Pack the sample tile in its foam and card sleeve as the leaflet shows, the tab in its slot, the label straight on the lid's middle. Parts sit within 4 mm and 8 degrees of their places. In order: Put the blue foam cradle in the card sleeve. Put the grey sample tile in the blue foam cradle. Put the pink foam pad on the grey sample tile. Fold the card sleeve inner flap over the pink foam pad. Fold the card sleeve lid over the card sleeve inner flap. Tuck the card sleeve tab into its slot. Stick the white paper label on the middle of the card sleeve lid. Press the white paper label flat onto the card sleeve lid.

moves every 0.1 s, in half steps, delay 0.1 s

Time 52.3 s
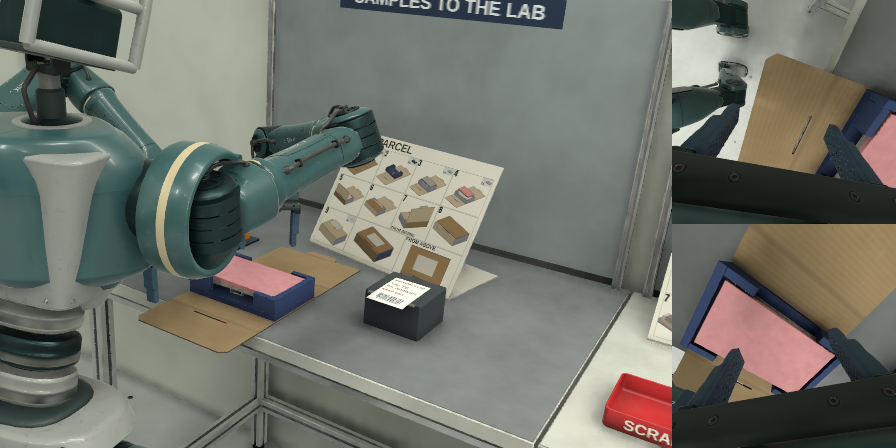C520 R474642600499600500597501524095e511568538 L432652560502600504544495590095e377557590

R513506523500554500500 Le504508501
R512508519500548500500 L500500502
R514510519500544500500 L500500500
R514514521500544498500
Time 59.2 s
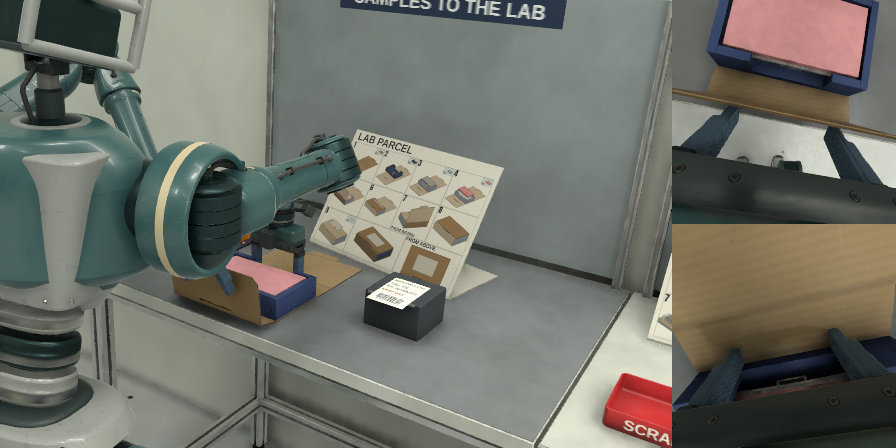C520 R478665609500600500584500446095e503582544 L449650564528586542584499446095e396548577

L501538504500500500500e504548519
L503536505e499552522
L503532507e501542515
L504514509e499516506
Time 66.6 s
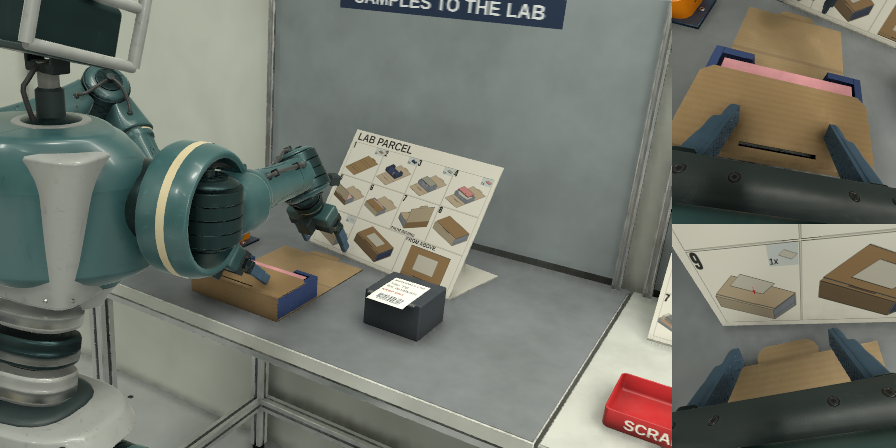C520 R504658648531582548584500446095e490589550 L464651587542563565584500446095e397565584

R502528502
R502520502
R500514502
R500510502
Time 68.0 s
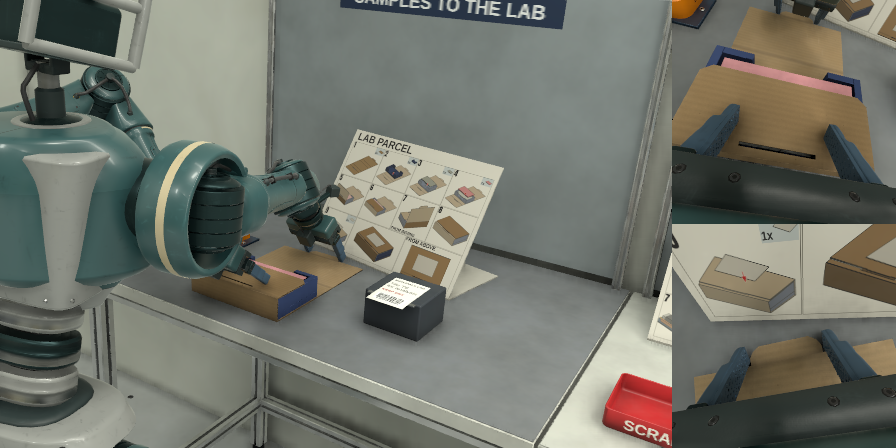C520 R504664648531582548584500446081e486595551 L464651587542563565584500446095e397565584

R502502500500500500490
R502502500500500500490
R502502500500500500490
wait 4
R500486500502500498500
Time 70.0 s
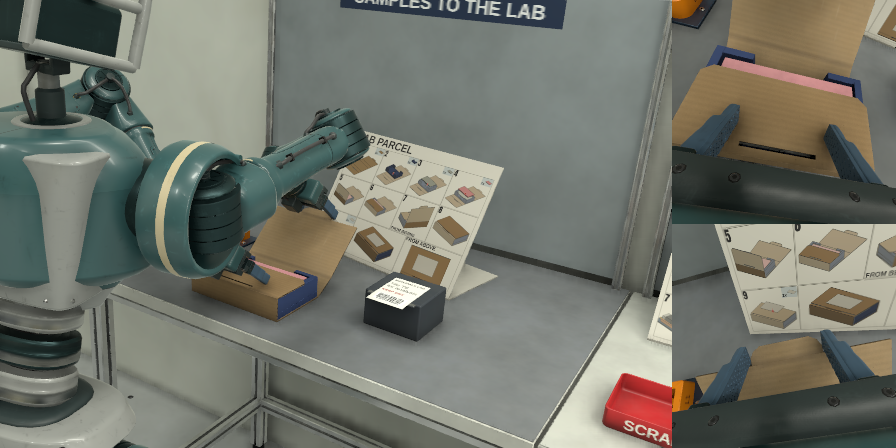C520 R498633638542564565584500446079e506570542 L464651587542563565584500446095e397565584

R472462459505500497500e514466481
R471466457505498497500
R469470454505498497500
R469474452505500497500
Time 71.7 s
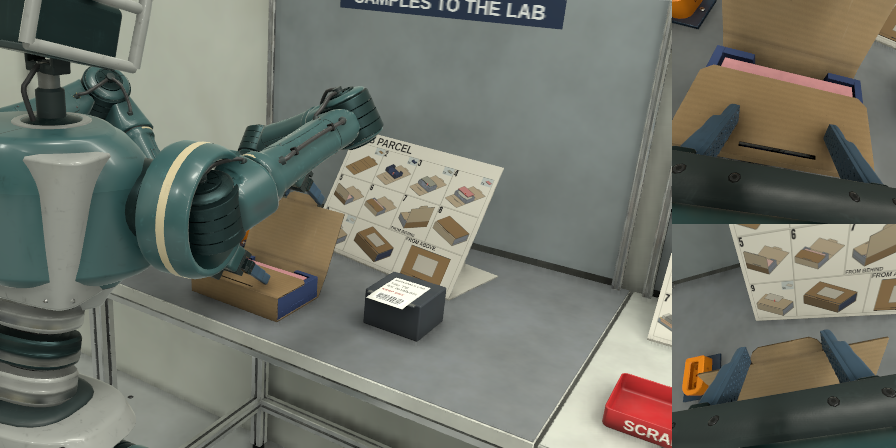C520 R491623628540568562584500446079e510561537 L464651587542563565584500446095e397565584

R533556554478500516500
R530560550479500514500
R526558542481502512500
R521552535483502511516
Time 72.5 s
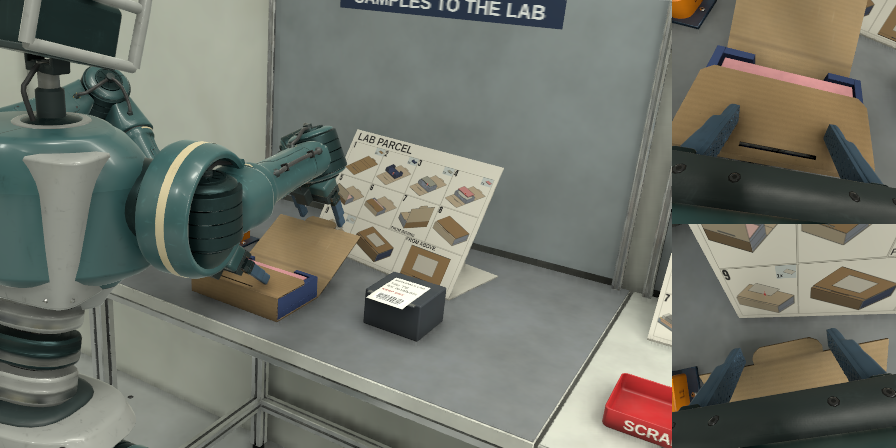C520 R501641643527587542584500445095e497578548 L464651587542563565584500446095e397565584

hold
hold
hold
R502508502
R503514505
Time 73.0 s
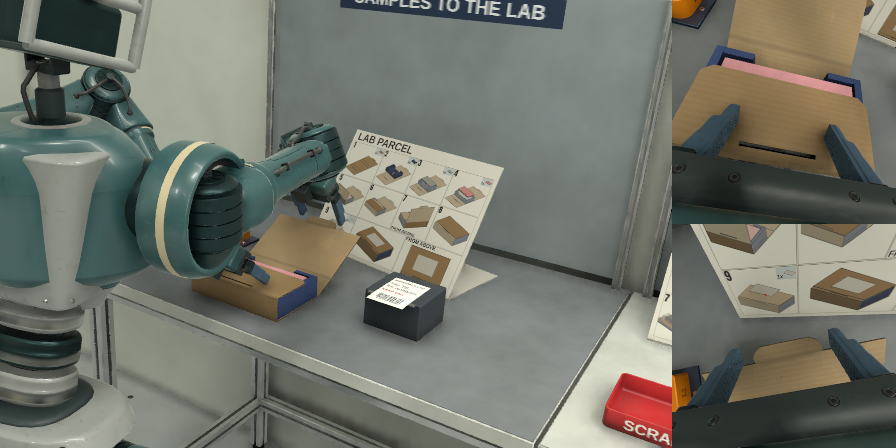C520 R501640643527587542584500446095e497578548 L464651587542563565584500446095e397565584

R505518505
R505516505
R502510502
hold
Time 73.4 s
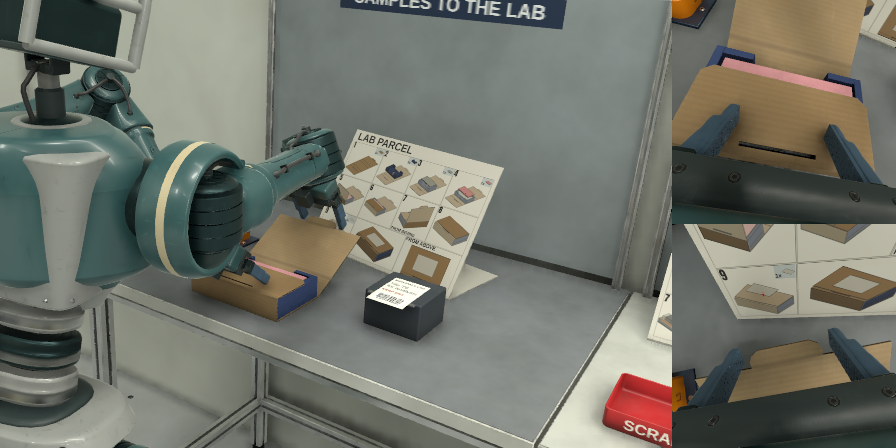C520 R502643644527587542584500446095e496580548 L464651587542563565584500446095e397565584

hold
hold
R502502502500500500496
hold
R500502500500500500496
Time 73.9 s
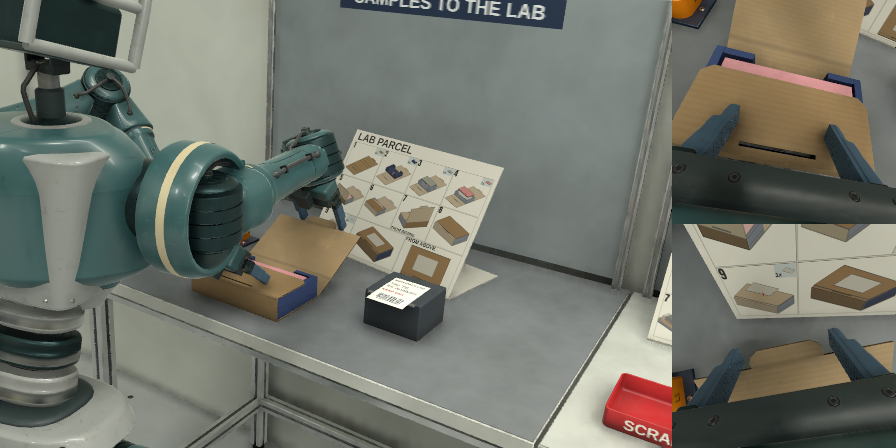C520 R502643644527587542584500446093e496580548 L464651587542563565584500446095e397565584

R500502500500500500496
R502500502500500500496
R502500502500500500496
R500502500500500500496
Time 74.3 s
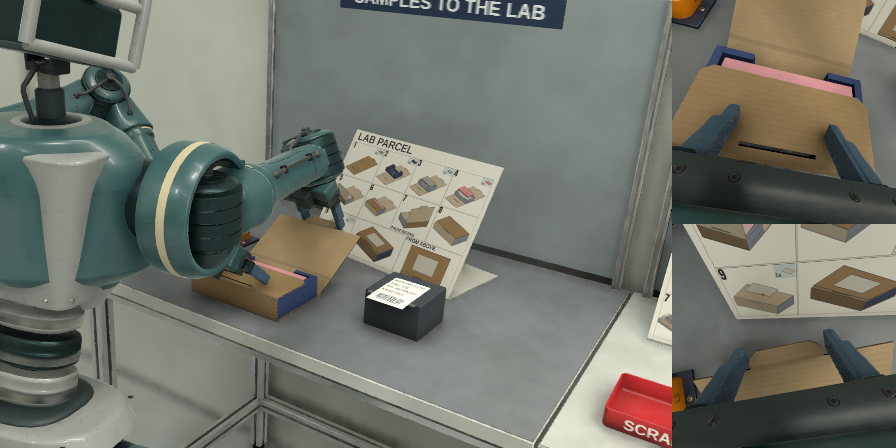C520 R502643644527586542584500446085e496580548 L464651587542563565584500446095e397565584

R500502500500500500496
R502502502500500500496
hold
hold
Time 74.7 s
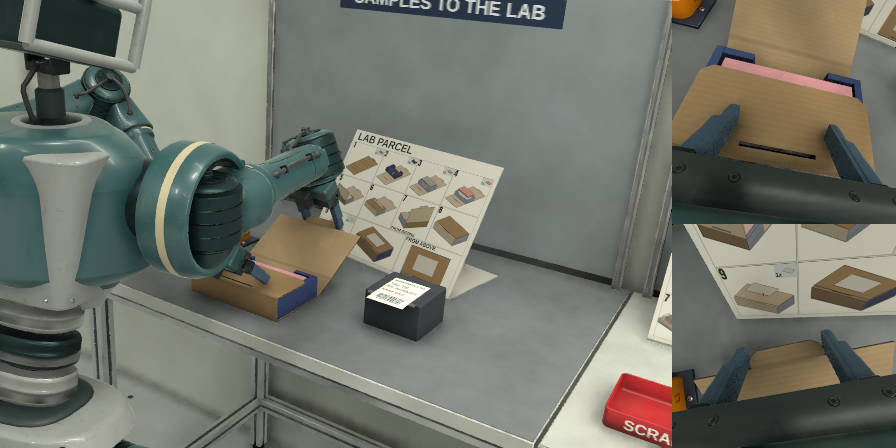C520 R501643644527586542584500446080e496580548 L464651587542563565584500446095e397565584

R500500500500500500496
hold
hold
hold
R497496495
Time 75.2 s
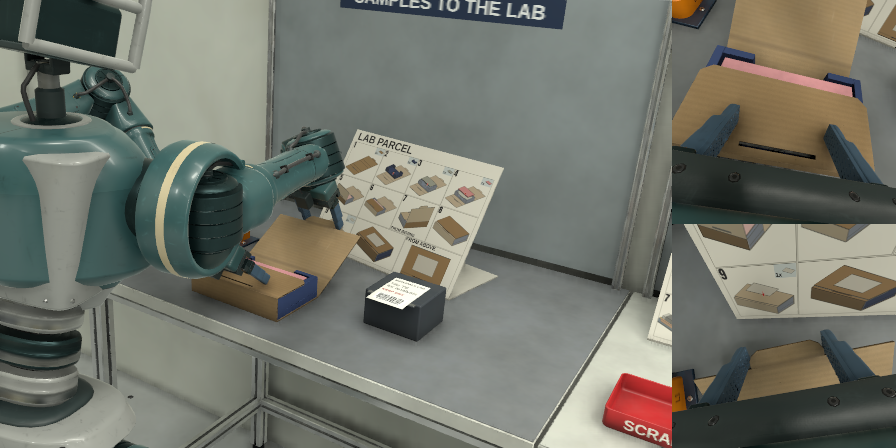C520 R501643644527586542584500446079e496580548 L464651587542563565584500446095e397565584

R491488486
R485478476
R479472467
R474468460
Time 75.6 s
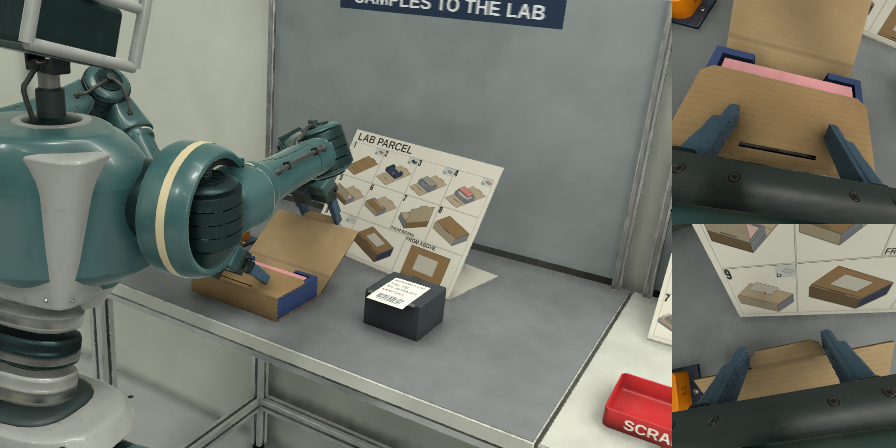C520 R500638641528586544584500445080e499576546 L464651587542563565584500446095e397565584

R472466459
R471466457493500503500
R469470454493500505500
R468474452488500508500
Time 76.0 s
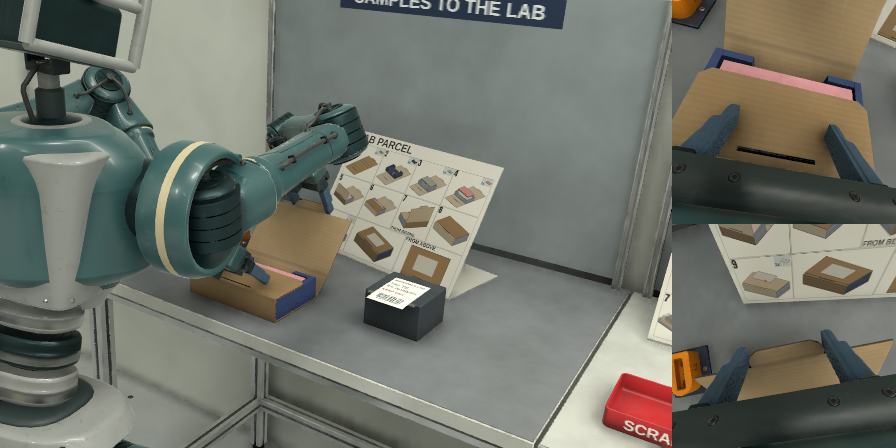C520 R494630633528586542584500445080e505568542 L464651587542563565584500446095e397565584

R466480450483500511500
R464486447476500515500
R463494445469500520500
R459500442464500523500
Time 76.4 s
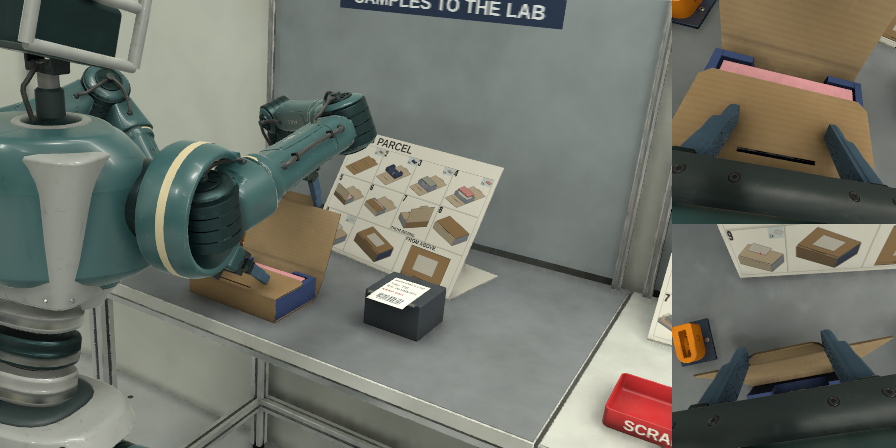C520 R488624623521592532584500445080e508563538 L464651587542563565584500446095e397565584

R460508440464500523515e500502500
R466518450471498518500e500504502
R475526464479500514500
R483530476486500509500
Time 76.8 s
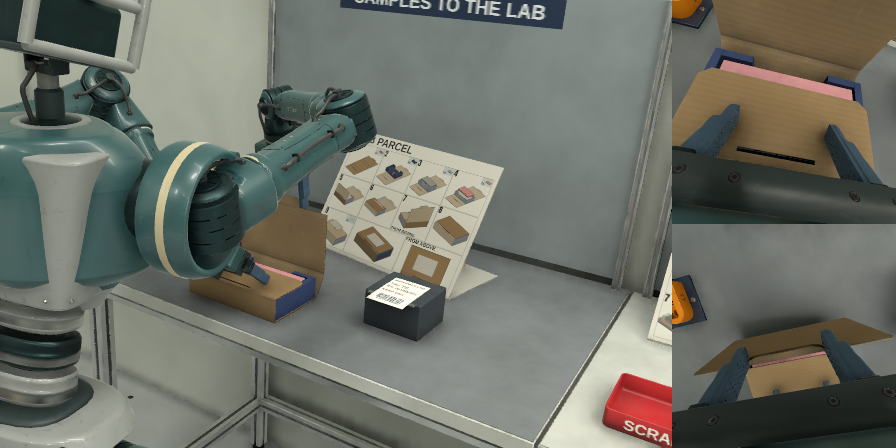C520 R481623612508599513584500445080e508562538 L464651586542563565584500446095e397565584

R486528481488500508500
R487526483490500506500
R487526483490500506500
R484530478490500506500
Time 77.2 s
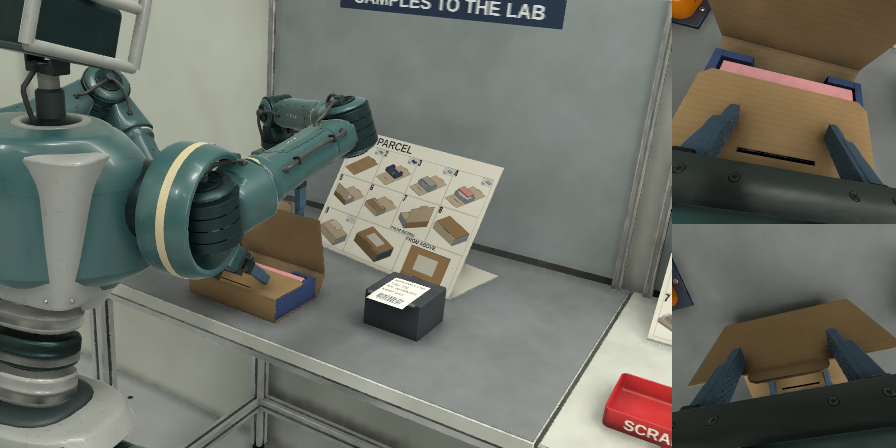C520 R478628608504600506584500445095e509564538 L464651587542563565584500446095e397565584

R481538473493500505500
R476540476495500503500
R475540484495498503500
R470542498497494503500
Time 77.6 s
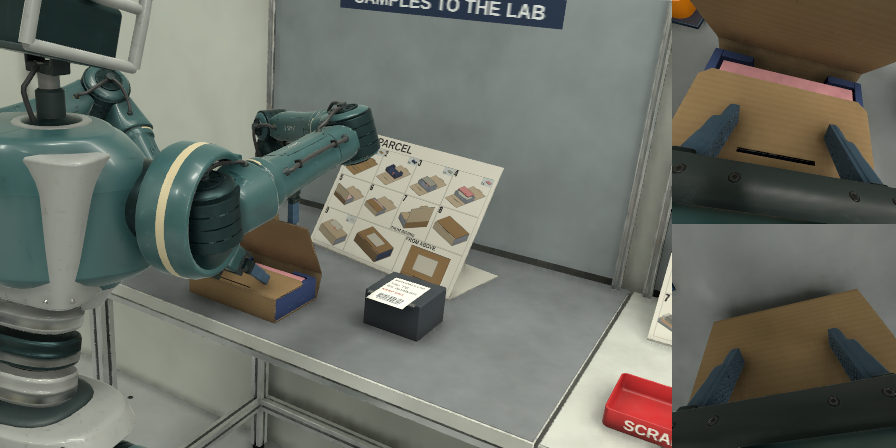C520 R474635603501600502584500445095e510567538 L464651587542563565584500446095e397565584

R469538510503488505500
R476530515508478508500
R486520517512470509500
R493516515514468509500
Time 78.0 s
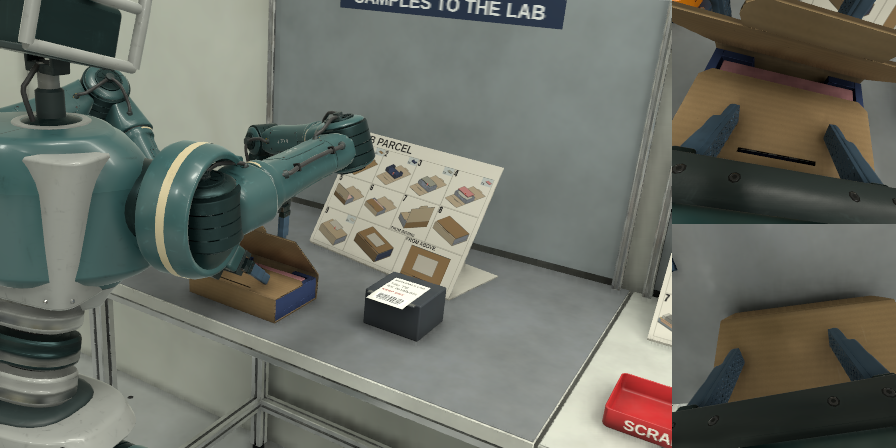C520 R468642605496600505590505456095e508571540 L464651587542563565584500446095e397565584

R495512515514466509500
R497512516516462512500
R497512516516460512500
R497510514516462512500
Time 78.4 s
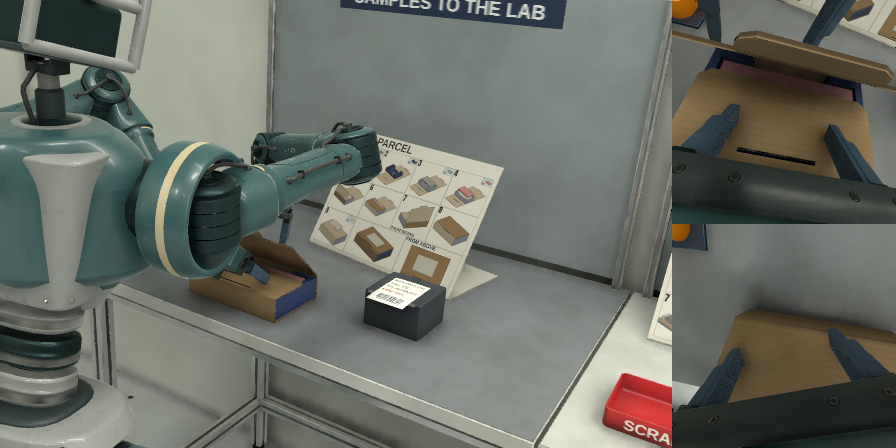C520 R467644608486598514597516482095e512576538 L464651587542563565584500446095e397565584

R495510511517464514500
R495512511519466514500
R494512509519468516500
R493516505520474521500
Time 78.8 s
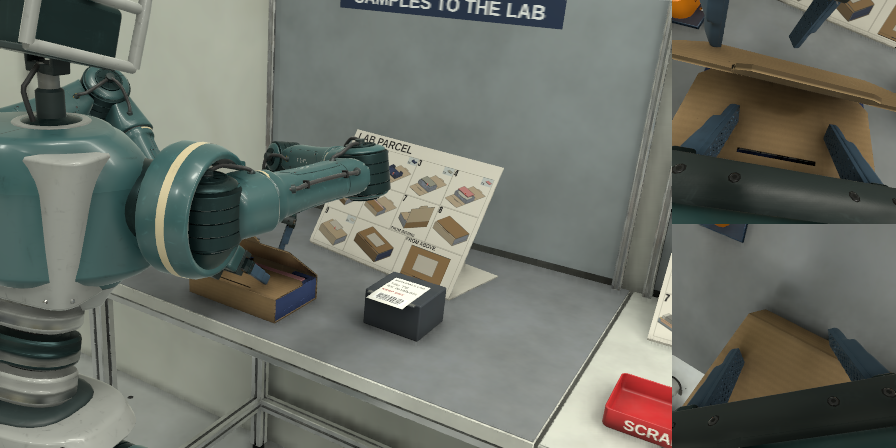C520 R466646611472594521596527510095e516581535 L464651587542563565584500446095e397565584

R493518503524480524500
R494518499518490520500
R497516493507498514500
R498516489494506501500
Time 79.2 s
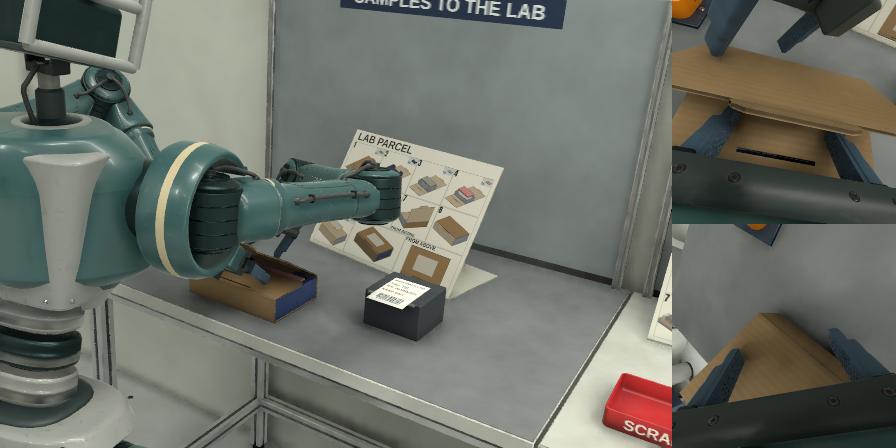C520 R465648612456585529589537525095e521589529 L464651587542563565584500446095e397565584

R501514486484510490500
R500508490486508489500
R501504496
hold
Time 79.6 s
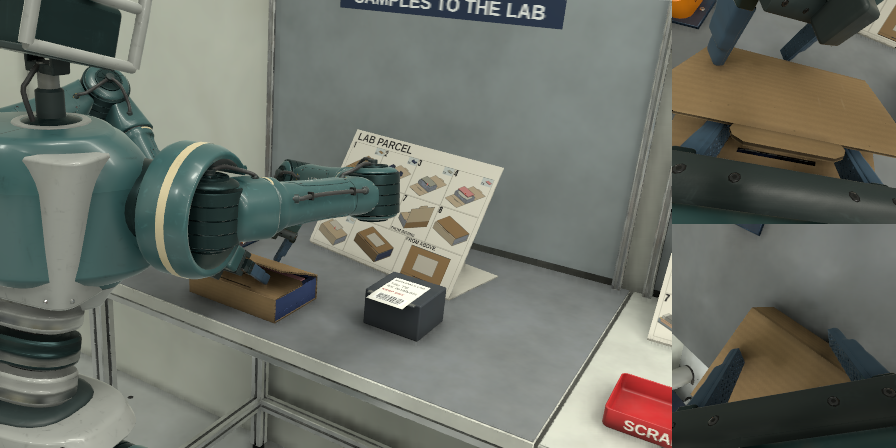C520 R465650609460588526592536517094e520588530 L464651587542563565584500446095e397565584

hold
R499504496 L492506490
R497504493498500498500 L486498481
R498502491 L484492478496502501500
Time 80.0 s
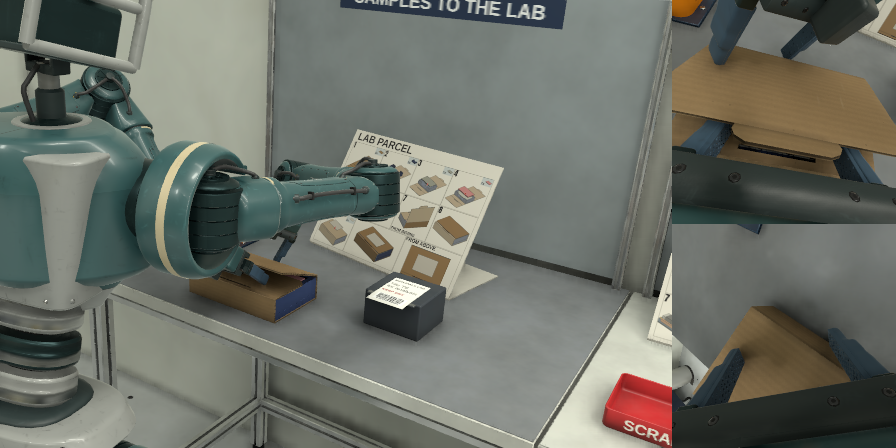C520 R464651609460588526592536517095e520588530 L463651585542564565584500446095e397565584

R498502491498500498500 L485486476496502501500
R498502491498500498500 L480486471491500504500
R499504496497500495500 L477488466486500509460
L475494464481500514500
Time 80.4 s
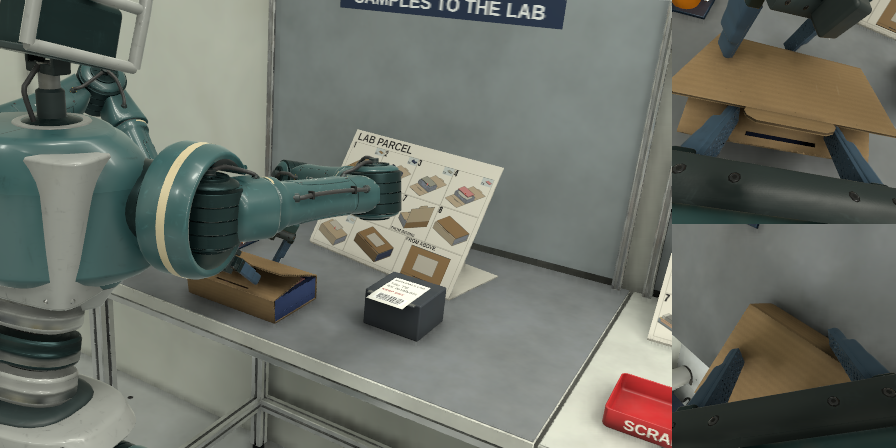C520 R464650608462589525592535516095e521587530 L459648580541567562584500445095e396562584

R500506498497500495500e494492507 L476502462474500517500
Re497490503 L477512466467502519500
L478518471460504522500
L480518479458510515500
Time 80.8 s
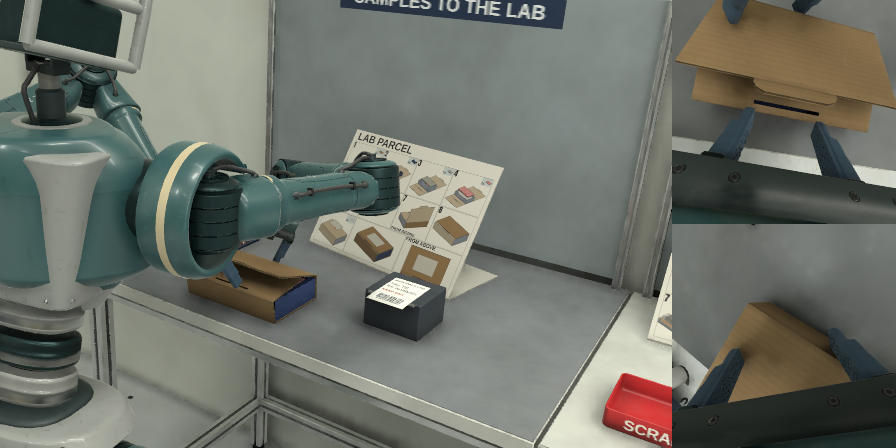C520 R464651607464590524593533515095e520586531 L454650572531583546583499444060e392559585

L482516488456516507500
L482514498455518500500
L485510505456520495500
L486506507457524491500
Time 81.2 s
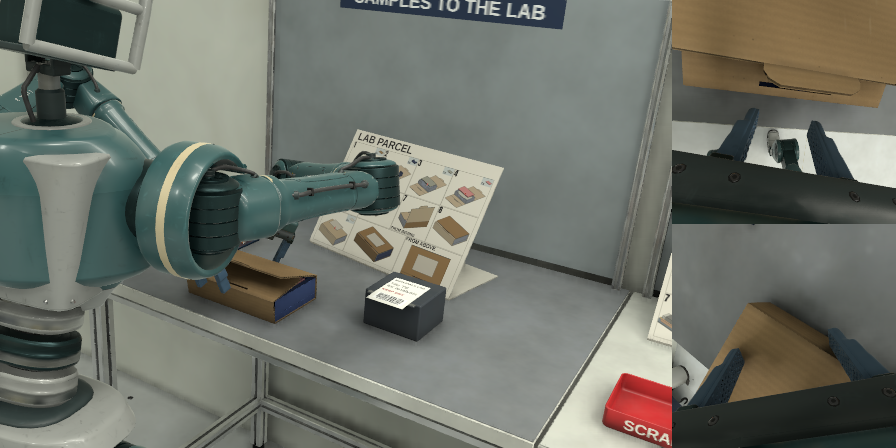C520 R464651607464590524593533515095e520586531 L450653570530594513577484438055e379561591

R500504500498498498500 L486504509457524489500
L489502512464520488500
R500504500499500496500 L495502515472518490500
R502504500497500493500 L502500517482514490500
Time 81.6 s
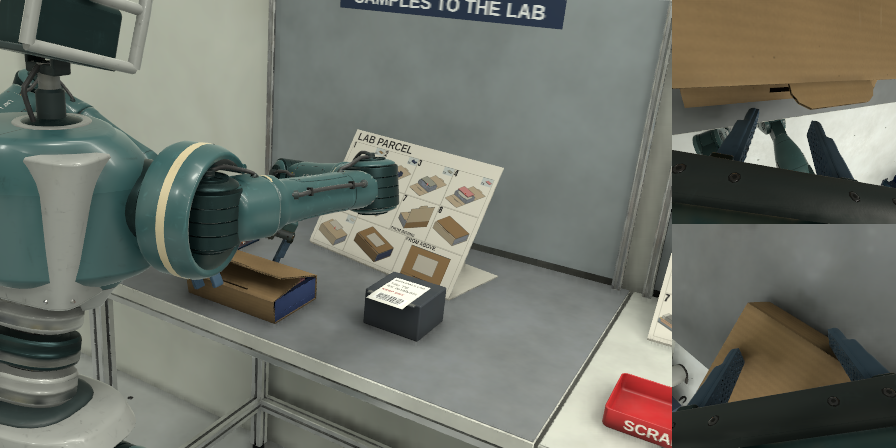C520 R464651607464590523593533516095e520586531 L447653573538591481565460435055e362570596

R502506500495500493500 L508496518488508489500
R502508500496500491500 L510496521494504490500
R502508500494500489500 L510496519496502491500
R502506500492500488500 L505496513
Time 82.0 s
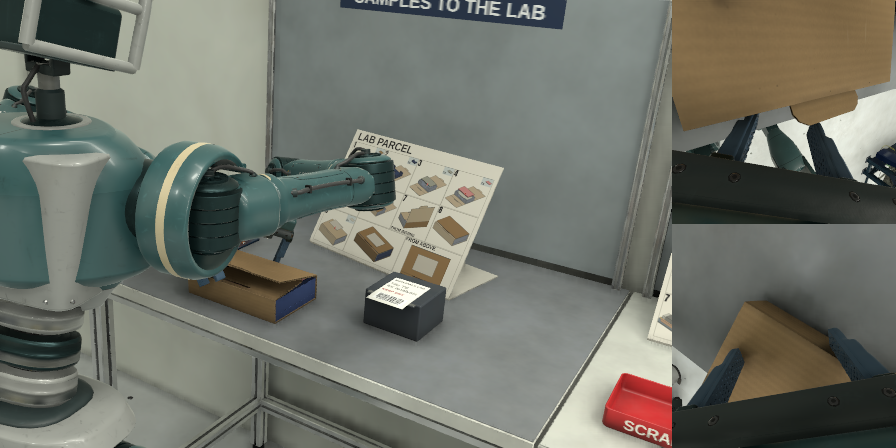C520 R464652607469593521595528515095e518585532 L449653576543586472558450435054e356578597

R500508498492500488500 L503496507
R500508498492500488500 L503496505500500498500
R500508498490500488500 L503496503
R500508498491500486500 L502494502500500498500
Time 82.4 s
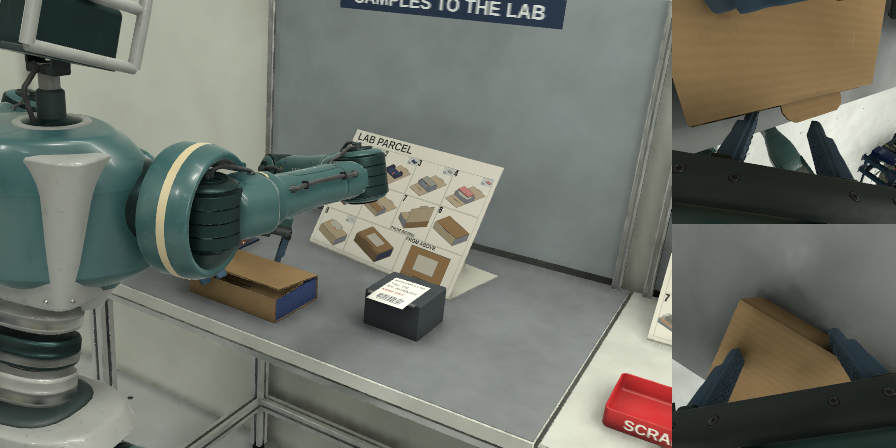C520 R465653607477596515597521513095e515583536 L449652577544585470557448436055e355580597

R500508498493500486500 L502494502500500498500
hold
R500504500497502497500
hold
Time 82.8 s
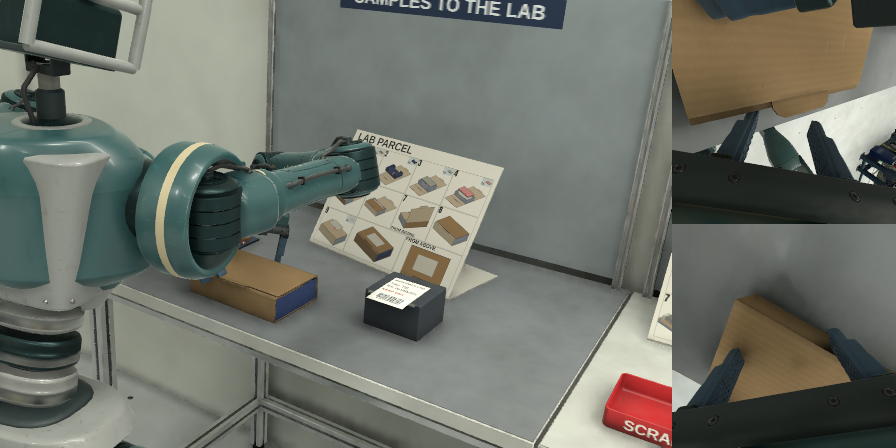C520 R465653607483598511598515513095e512582539 L449652577545584470556447436055e354580597

hold
hold
hold
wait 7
R500502500 L506500501497488505500
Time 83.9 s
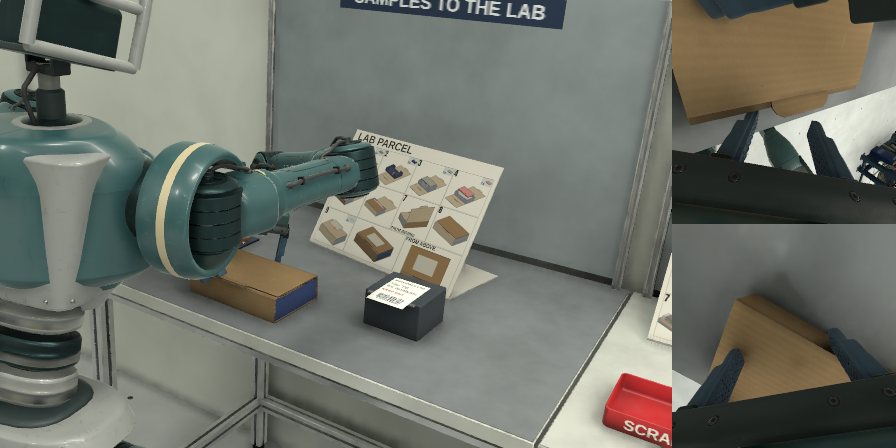C520 R465653607484598511598515512095e511582539 L449651577545584470556447436055e354580597

R502504500 L510502502493476513500e525478499
L512504503490474516500e531476499
R504504501 L512506503492476517500e529480498
L508508502502484519500
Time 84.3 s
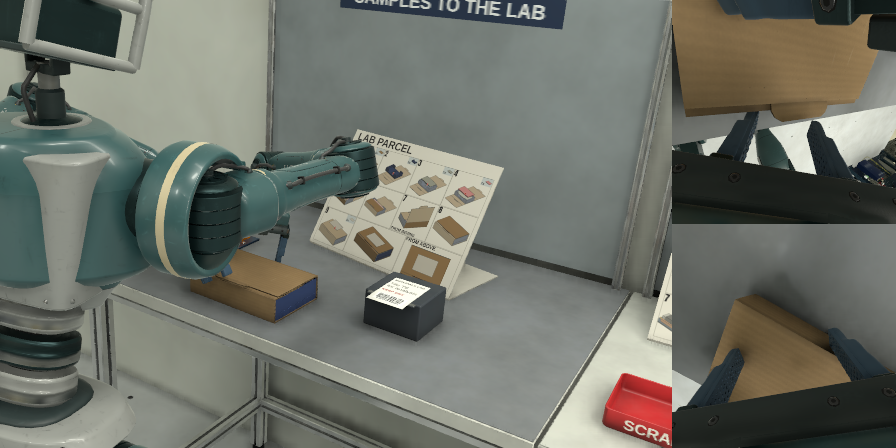C520 R465653607483598511598515512095e511582539 L451652578541587472570450449055e358577597

R504502501502500500500 L504510499512494521500
L503512497517502524500
R504500501503500503500 L503514497519506527500
R502500500503500505500 L500514498518506522500
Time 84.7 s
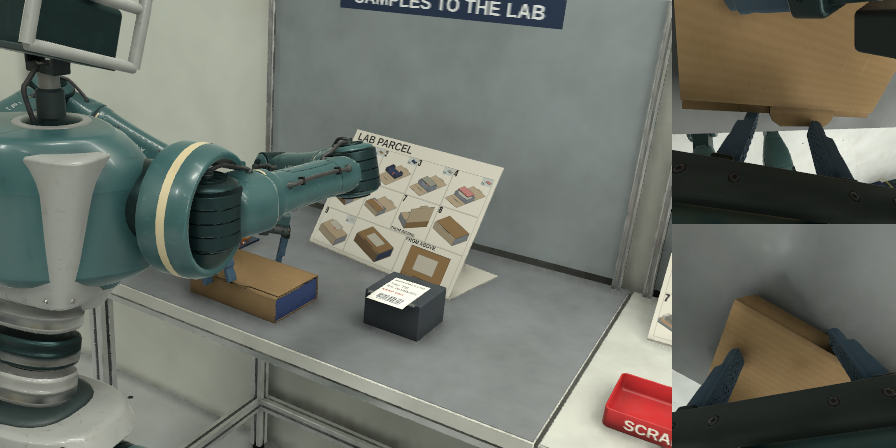C520 R465653607482598511598516512095e512582538 L452654577528594481579467448055e368571596

L500512498515504518500
R498498502503500503500 L500512498511504517500
L499516496511506517500
R502500502502500502500 L499518496508508512500
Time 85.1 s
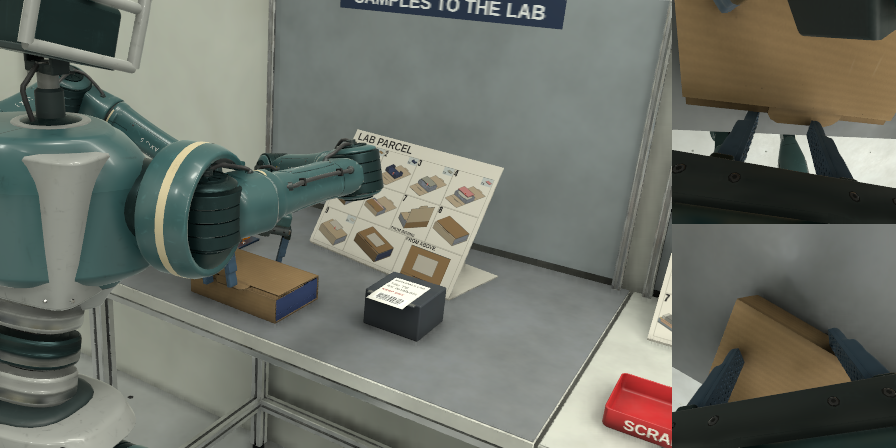C520 R465653607480597513598518513095e513582537 L452654578517598490580480444054e377567593

L497518495503508507500
L497518495499508504500
L497516495500510502500
R500498500502500502500 L495512495498510498500
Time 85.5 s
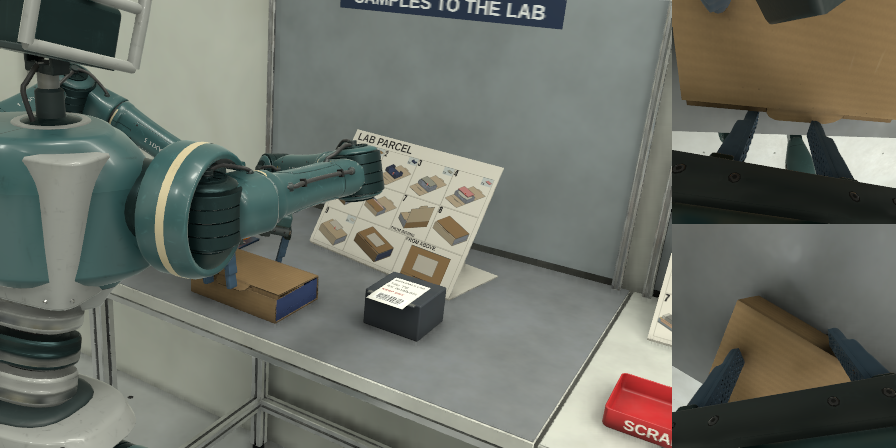C520 R465653607479597514597519513095e514582537 L452655577513599492578485439055e380566592

R500498500503500505500 L495508495496512491500
R500498502503500505500 L493504496491512486500
R500498502503498505500 L492500498488512481500
R500498502503498505500 L492496498488512479500
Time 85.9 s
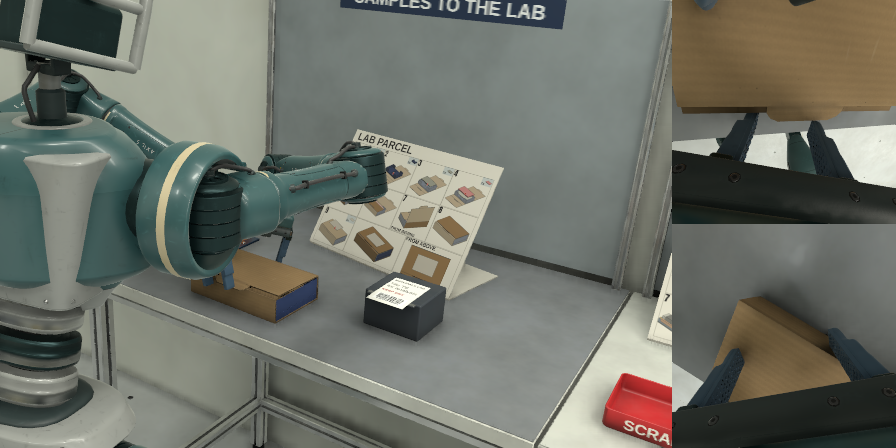C520 R465653607476596516597521513095e515583536 L451655577520597487571476434055e375568594

R500500500503500505500 L496494499490510479500
L498496500493506486500
hold
hold
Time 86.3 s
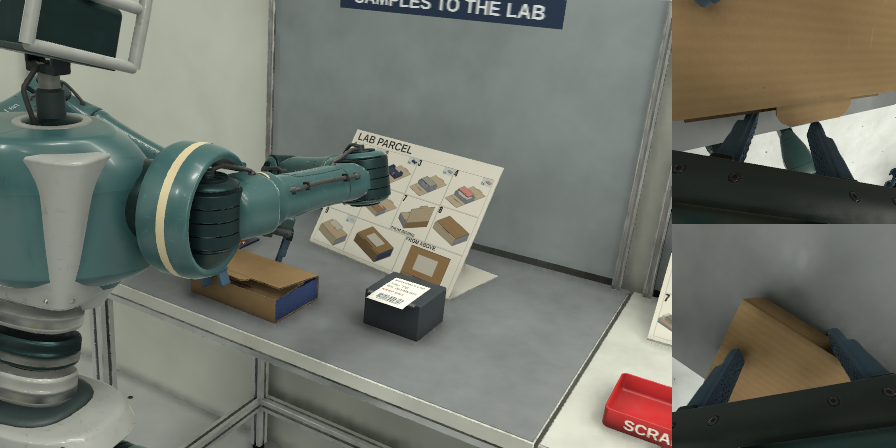C520 R465652607474595518596524514095e516583535 L450654576531593479563464432055e366573596

L500500500
hold
hold
hold
L498500500
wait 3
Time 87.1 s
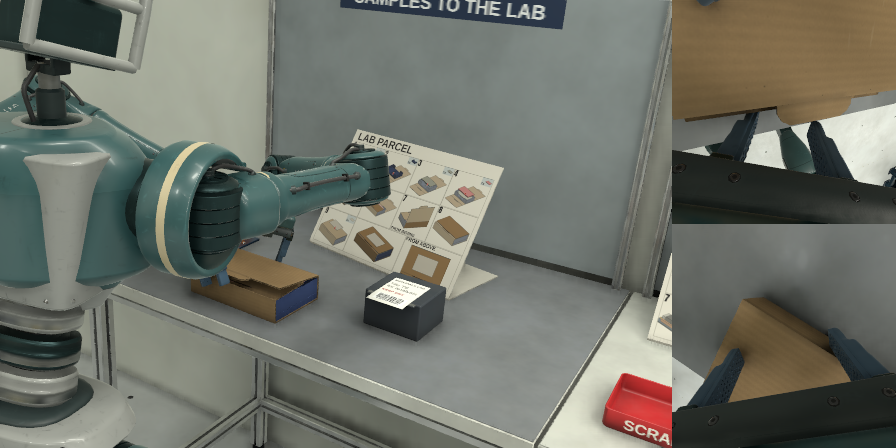C520 R465652607474595517596524514095e516584535 L450654576531593479563464432055e365573596

L502496500490494490500e479514504
L503494503481490482500
L503498505487486493500
R502502498500502500500 L505502503500484510500
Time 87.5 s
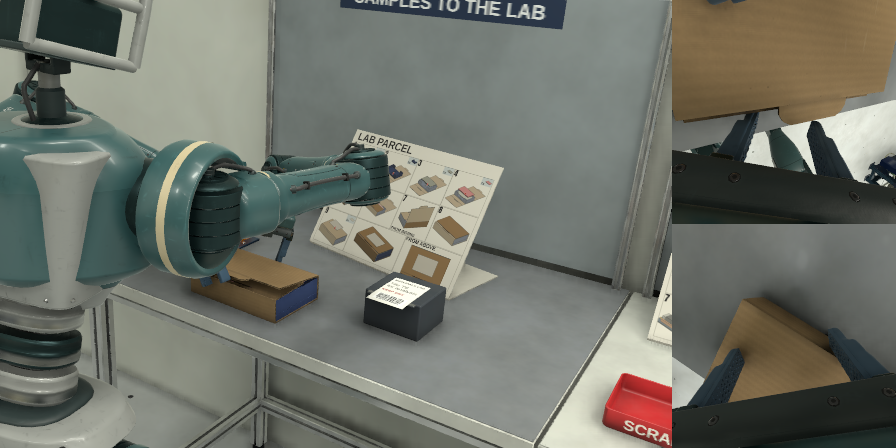C520 R465652607474595517596524514095e516583535 L450654577539588474564454438055e361576597

R502502498500504500500 L508504500506486522500
R502502498500504500500 L508504502507486522500e549466490
R500500498 L505504505506488518500e541474491
R499500496500502502500 L505502505504490511500
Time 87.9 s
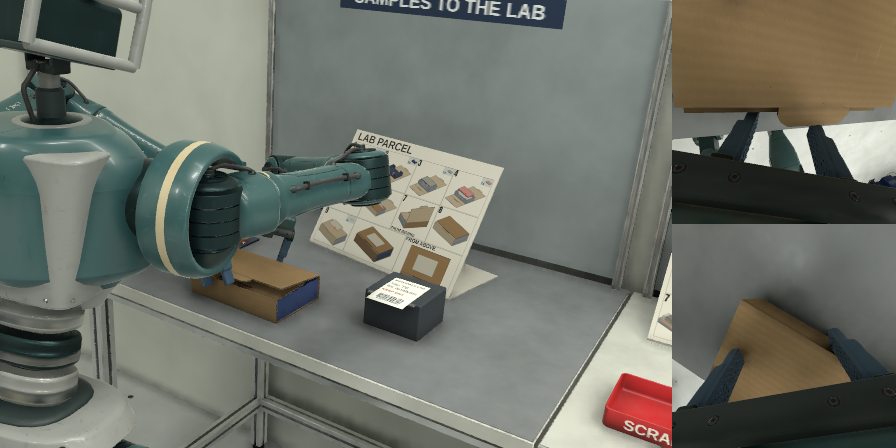C520 R466652607474595518596524512095e516583534 L451654577529594481575465444055e367572596

R497500495499504504500 L505502505502492509500
L505500505503490507500
R495500495499502504500 L507500508501486504500
R495498497501500506500 L508498508497482503500
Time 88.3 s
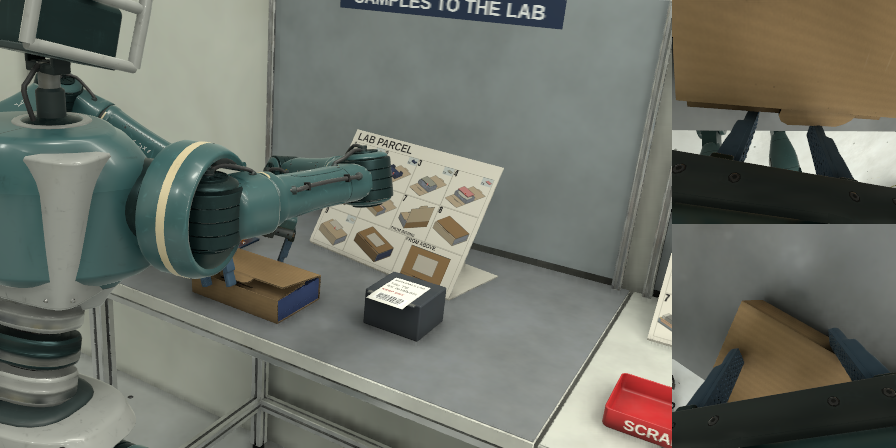C520 R466652607473594519596525511096e517584534 L452655577524596483581471448055e372569595

R495498497503500507500 L508498510496480501500
R495500497503500505500 L508498510498480500500
L506498510502478492500
R497502495500502502500 L504498509507476487500
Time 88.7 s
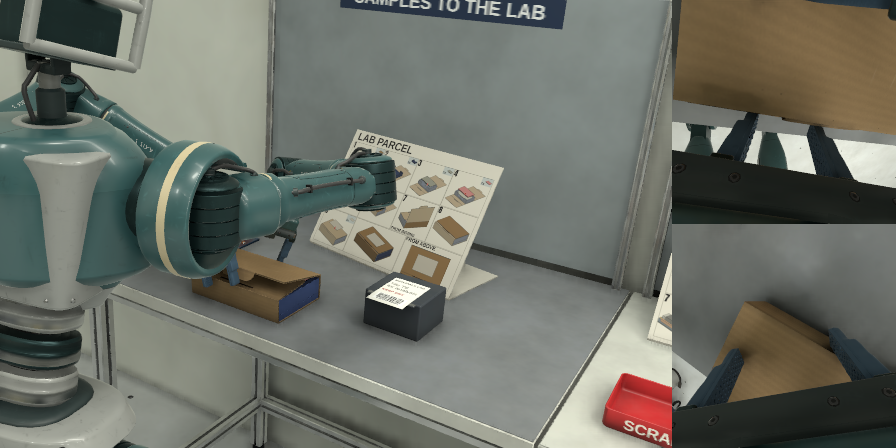C520 R466652608469592522595529513096e519584532 L453655577525596484587471459055e373569595

L504498509510476484500e495462493
R499504496500500502500 L502498509512476484500e498462491
R498504498 L502496509512476482500e493478496
L500496508510478484500e487496501
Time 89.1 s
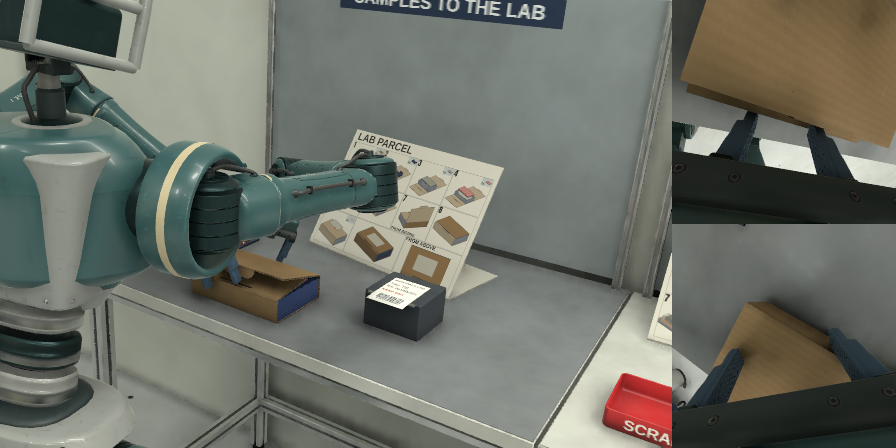C520 R465651608467592523594531512095e519585531 L454654578537593496589464471055e372563593

L501498506501492496500
L499500506494508509500
R499508496497498495500 L499500504491518514500
L500500502491520514500
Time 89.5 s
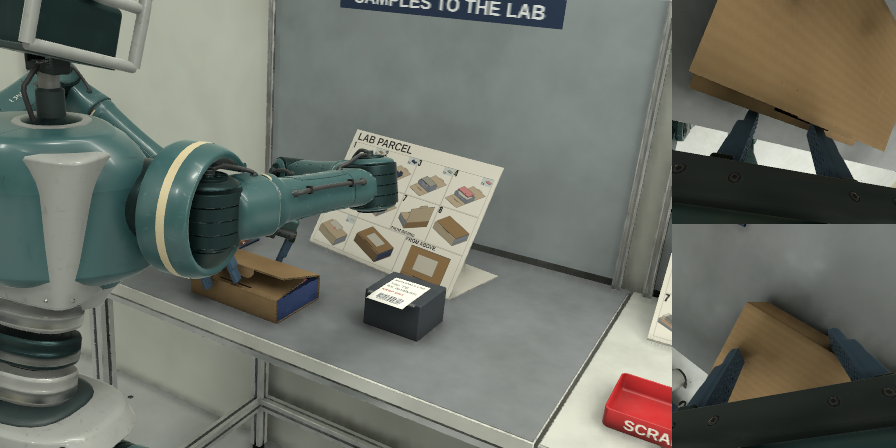C520 R465651608467592523594531512095e519585531 L453654578537593496589463473055e371563594

L500498502491520514500
R499506496497500497500 L502498500491520514500
L502498500492512508500
hold
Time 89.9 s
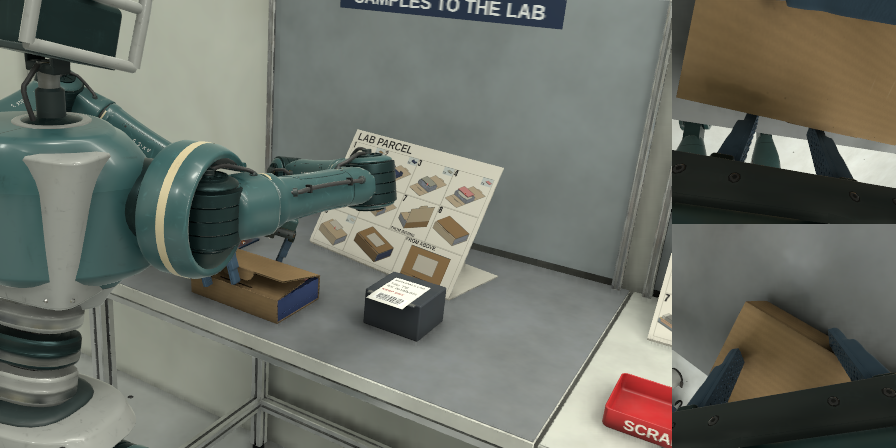C520 R465651607469593521595529512095e519584532 L453654578525596484588471463055e372568594

hold
R499506496497500495500
R501508494494500490500
R501510494492500490500
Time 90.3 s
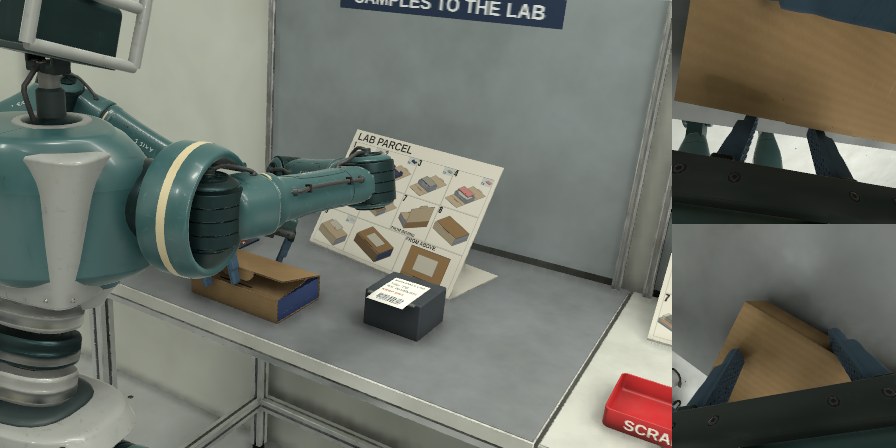C520 R465651607470593520595528512095e518584533 L453654578524596483588471462054e373569595

R501510494492498490500 L502498502
R501512494492498488500
R501512494494500489500
R501514494494500490500
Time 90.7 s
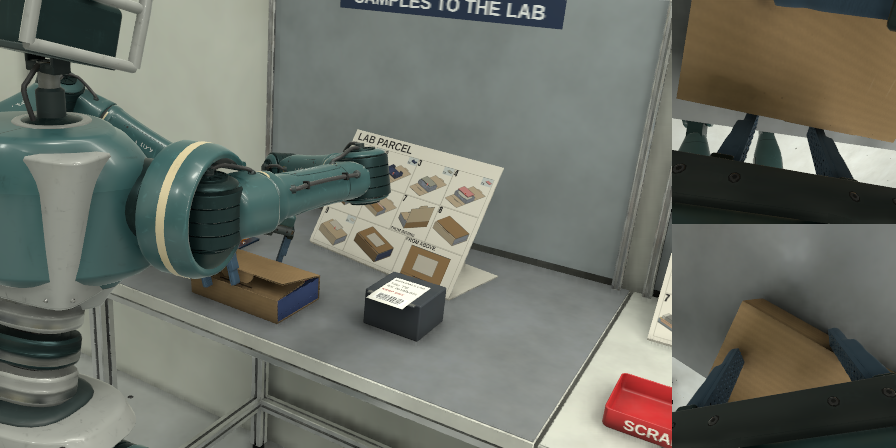C520 R465651607475595516597523512095e516583535 L453655578524596483588471462055e373569595

R501514494494500490500
R501514494494500490500 L503496505500500498500
R501514496494500490500
R501512496494500490500 L503498503502502498500
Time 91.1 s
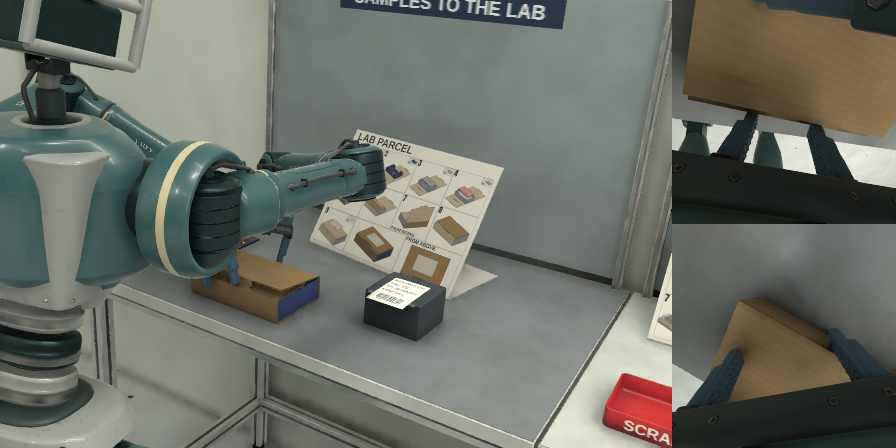C520 R466652607480597514598519512095e514582536 L453654578524595483588471462055e373569595

R501510496494500490500 L502498500503506497500
R501510496492500490500 L502498498501508496500
R500508498494500490500 L502498498501506496500
R500508498 L502498500501504496500
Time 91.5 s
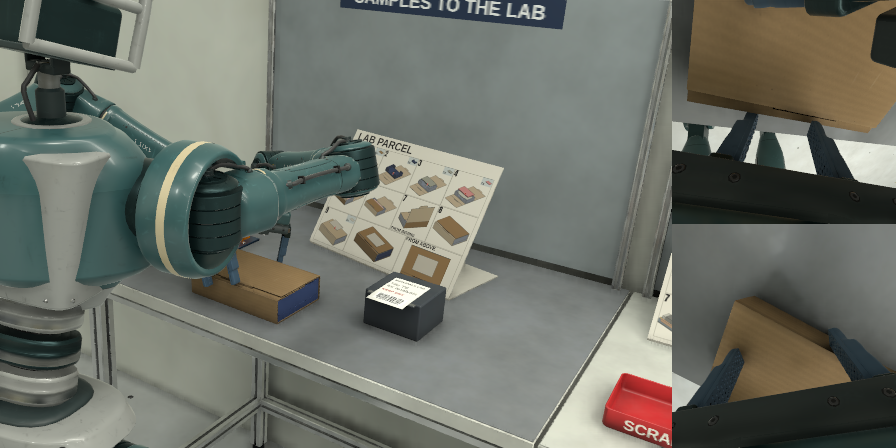C520 R466653607486598510598513511095e511581539 L453654577525595483586470459055e372569595

L502500500
hold
hold
R502504500 L497498493500504498500
R503500503 L493490484499504496500
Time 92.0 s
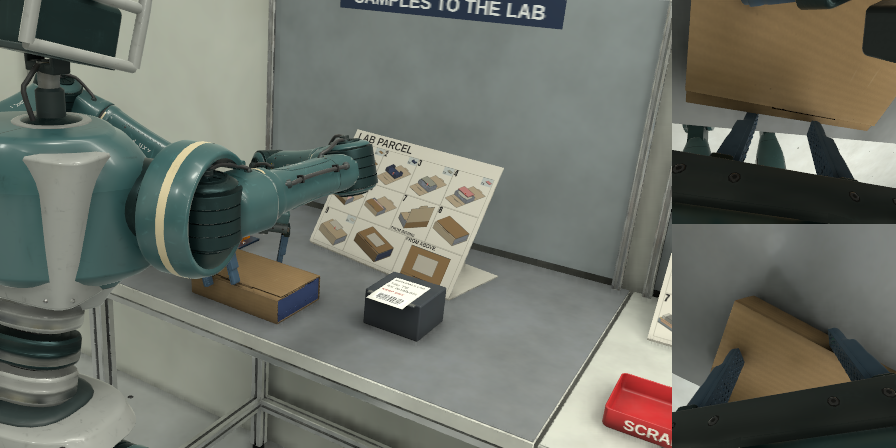C520 R466653607486599509599513511095e511581539 L453654577526595483585469458055e372569595

R505496505498500498500 L488466479
R506488510 L488440481500502500500e481456494
R504462509 L489424485e479450491
R507438504500500498460 L486422491e473456492
